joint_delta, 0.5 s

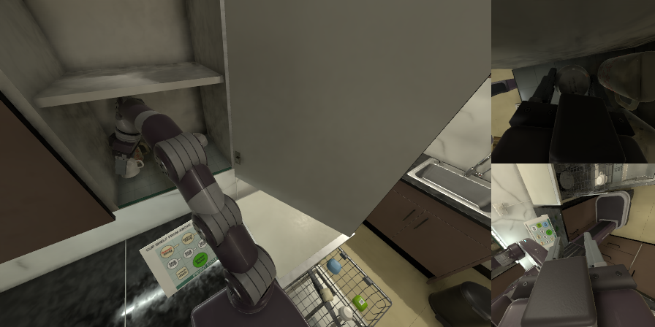R joints 59 37 14 91 -157 -79 109, 288 -403 1267, 1 70 -71, -1 -71 -70, 42. L joints 106 42 -16 64 157 -74 -124, -170 682 1495, -44 15 -89, 36 93 -2, 62. Torso joints 993. Base. Head 60 40. Camera -18 75 1879, 38 66 -64, 87 -50 0

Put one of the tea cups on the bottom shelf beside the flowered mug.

L496526501469499497502490 B500500500 E500500
